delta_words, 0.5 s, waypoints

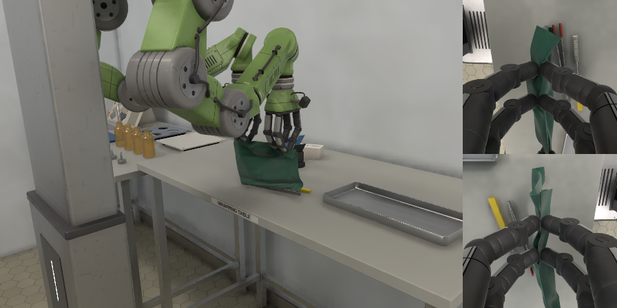R 125 283 1075, 1 100 0, -79 1 -62, 0, tips 19 -6 148, 18 9 148, -18 7 148, -18 -7 148. L 25 275 1180, 0 100 0, 78 0 62, 0, tips 18 7 147, 18 -8 147, -18 -9 147, -18 5 147. Base. Camera 1321, -1 27 96, 100 4 0

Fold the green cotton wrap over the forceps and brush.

R left 23 down 28 near 18 tipaway 0t500519490i500472485m500473485r500526485 L left 23 down 25 near 19 tipaway 0t500482491i500525487m500526486r500475485 B500500500
